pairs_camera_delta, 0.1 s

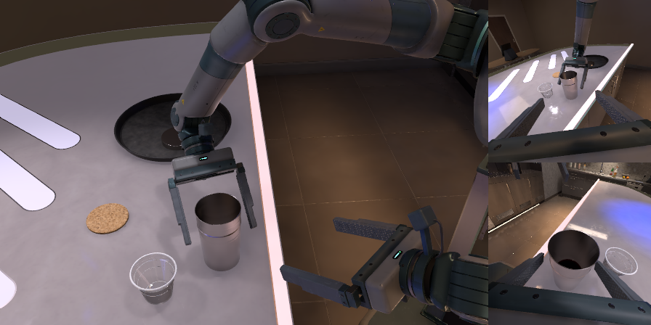R -49 141 955, 26 94 -22, -95 21 -23, 128. L 117 138 746, -64 -5 76, 69 -47 55, 128. Camera 790, -3 -78 -62

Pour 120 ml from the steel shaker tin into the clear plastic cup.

R: position x=+6 y=+20 z=-5 rotation rx=-0.2 ry=+0.0 rz=+0.2 grip=+1 | L: position x=+0 y=-1 z=+0 rotation rx=+0.0 ry=+0.0 rz=+0.0
